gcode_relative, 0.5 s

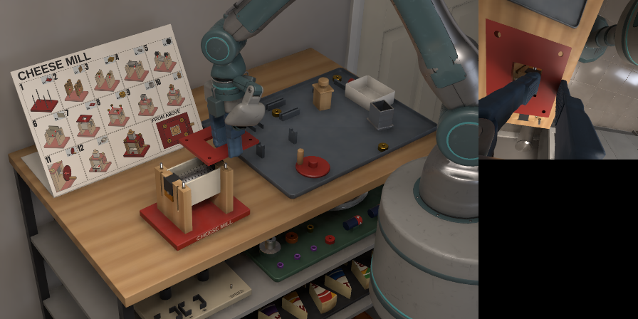R 387 306 183, -11 -2 -99, -99 -7 11, 32. Base. Camera -759 1073 1165, 67 -46 -59, -56 -83 1

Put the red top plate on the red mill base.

G91 G1 X-6.8 Y59.6 Z-3.1 A0.0 B0.0 C0.0 S22.4
